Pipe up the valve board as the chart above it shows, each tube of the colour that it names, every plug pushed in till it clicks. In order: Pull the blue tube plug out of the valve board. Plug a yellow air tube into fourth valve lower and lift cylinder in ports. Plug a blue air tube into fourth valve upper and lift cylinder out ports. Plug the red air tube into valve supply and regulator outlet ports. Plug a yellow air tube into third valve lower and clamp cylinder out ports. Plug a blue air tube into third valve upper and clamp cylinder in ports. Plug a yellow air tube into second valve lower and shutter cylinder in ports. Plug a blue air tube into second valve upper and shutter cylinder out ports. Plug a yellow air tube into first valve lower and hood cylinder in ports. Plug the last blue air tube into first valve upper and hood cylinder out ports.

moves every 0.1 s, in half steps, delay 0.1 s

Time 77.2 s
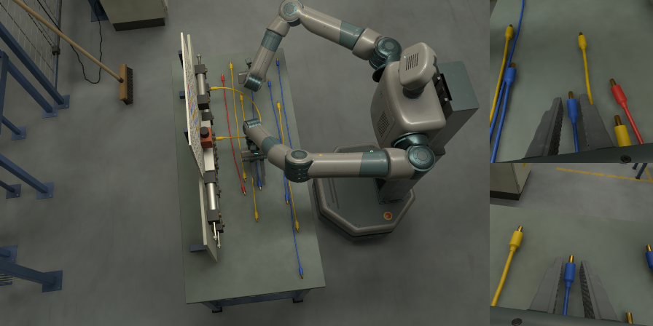C568 R486965562496570571600500506026e534876574 L493965410509571430401500487027e530875396

R503506498
R503500498
R503500498500500500474 L502500499500500500474
hold
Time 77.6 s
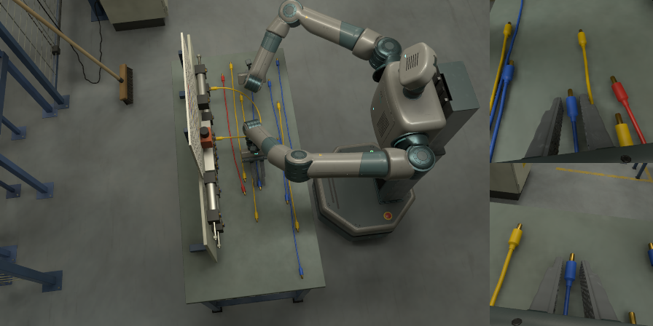C568 R486966562496570571600500506026e533877573 L493966410509571430401500487026e530876397

hold
hold
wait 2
R500466490497490502500 L499466506502510503500
R497432480495480504500 L497432515502520503500
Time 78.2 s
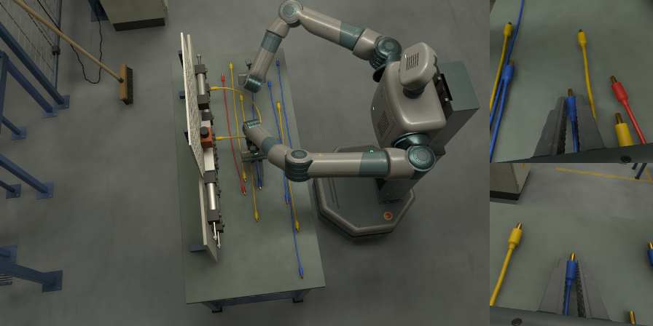C568 R486966562496570571600500506014e533877573 L493966410509570430401500487015e530877397

R496402470494472505500 L496402524504528505500
R500394464492468506500 L498394527504532505500
R499400457493464508500e524438524 L494400528504536505500
R496408452493460508500 L489410529504540505500
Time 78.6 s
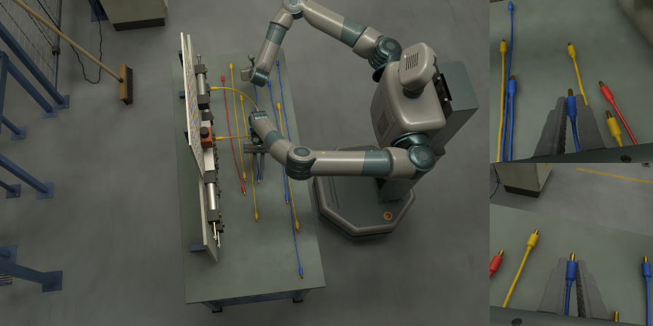C568 R485950556480573565597504525014e538866579 L492949415494572431400497506015e532861394

R494414447492456509500 L489416531504544505500
R497418444491454507500 L489418531504546505500
R498420443491452507500 L490418533504548505500
R500420442491452507500 L490418536504546505500
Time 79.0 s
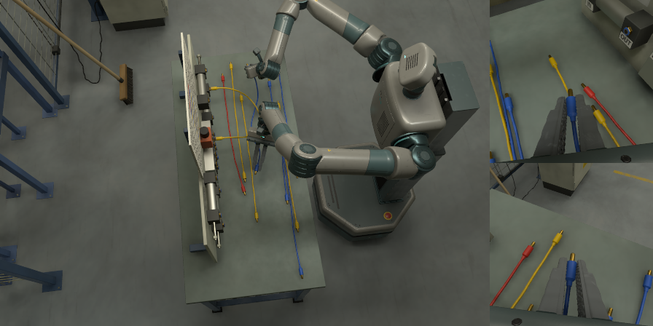C568 R484938548463574556588510546014e542860583 L490937420476573436404494529015e534852392

R499420440490452510500 L490422536504546505500
R496422437490454510500 L488424537505546506500e524438479
R494434434490454510500 L487430538505548506500
R489448427491452507500 L487438541505548506500
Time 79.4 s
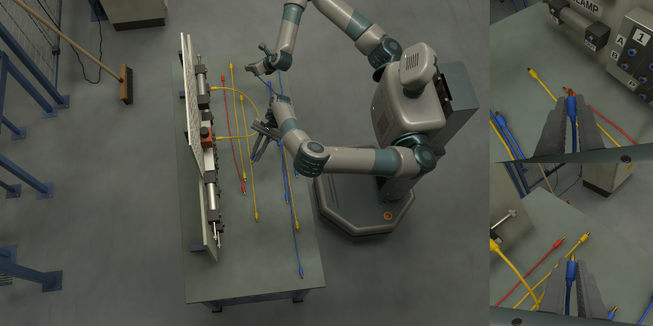C568 R483925539446575539572517567014e548854589 L488925426458573446416491553015e538841388

R484462421491452507500e517492515 L485448545505548506500
R478476418489452509500e511498507 L482456548503548508500
R475482413490452510500 L478464550505548506500
R475488413490452510500 L480466552505548506500
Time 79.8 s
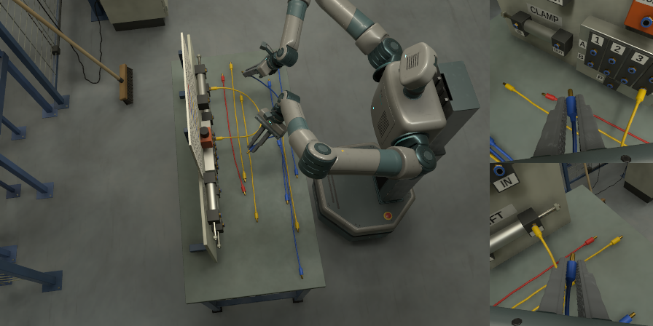C568 R479919524434573516548525584014e552852592 L484916435441572464437486576015e542832383

R476488412490452510500 L480466552505548506500
R476490412489452509500 L481466553505548506500
R474492409489450509500 L478468553505548506500
R468496408489452509500e493518501 L470474552505546506500
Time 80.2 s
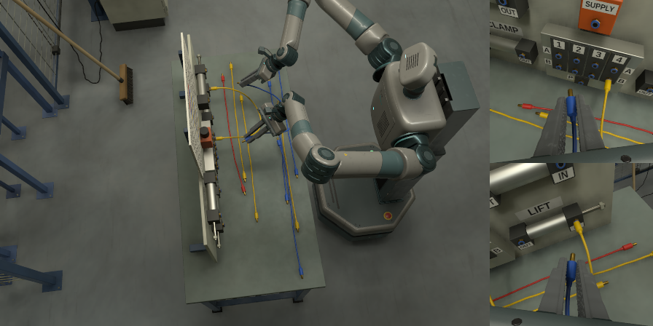C568 R475918510429570493521531593015e552855593 L480910444431571484460482590015e544831378

R457506407489454509500e480518485 L454488552505546506500
R447522407491458507500e469526476 L440506547505542506500
R442540416492466506500e457530462 L431530539504534505500
R439552429495476507500 L429548530504524505500
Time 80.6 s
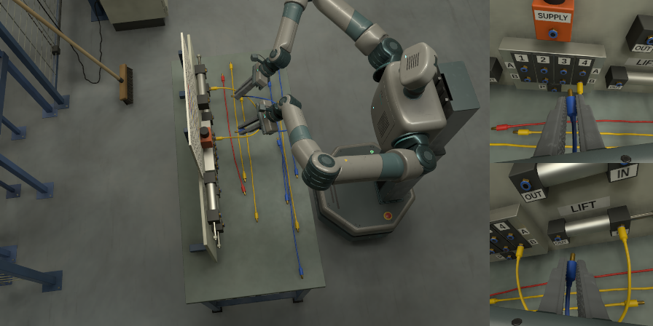C568 R467921495431566472497537593015e548858589 L471911452428569502484480596015e542835374

R443562443497486505500 L436562522502514503500
R448568454 L444568516
R459564464 L454566513e475554527
R468558469 L463560508
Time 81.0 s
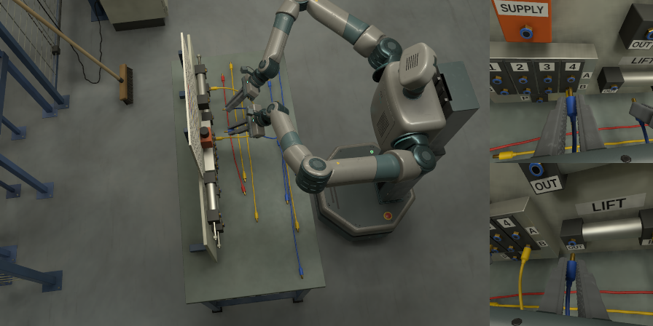C568 R458930487431564467491538592015e542863584 L462920456427568507490479597015e539843375

R481538479 L478540505
R491520489500500500500
hold
hold
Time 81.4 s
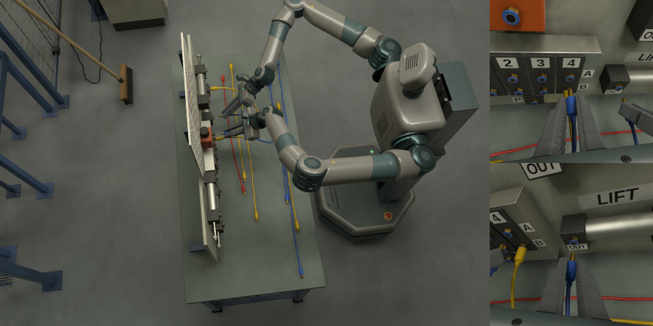C568 R454936484431564466490538592015e538868579 L457927457427568507490478597015e537848378

hold
hold
hold
R503498498
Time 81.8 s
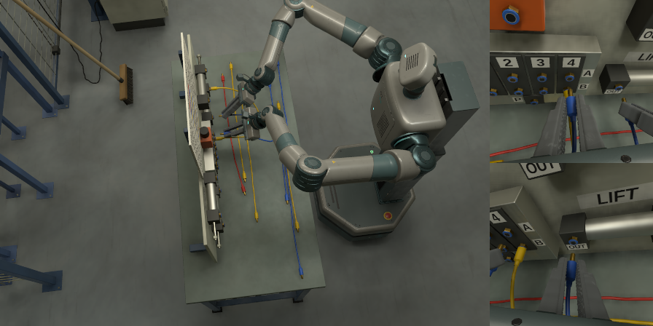C568 R454936484431564466490538592015e538868579 L457927457427568507490478597015e536849378

hold
R498498497 L496496498498500501500
R488498494 L486496498
R481498495 L480498498
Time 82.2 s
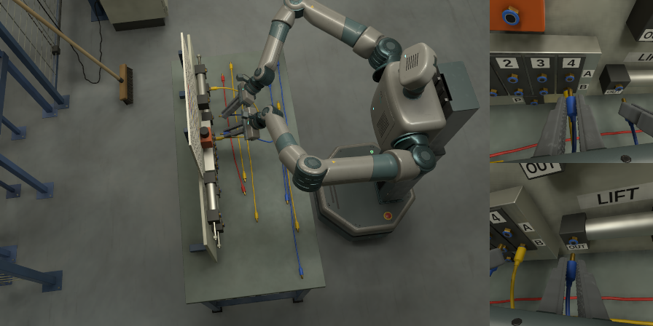C568 R454937484431564466490538592015e537868579 L457927457427568507490479597015e536849379

R481498495 L480498498
R483498495 L485498497
R485498497 L485496497
R486496498 L486496496
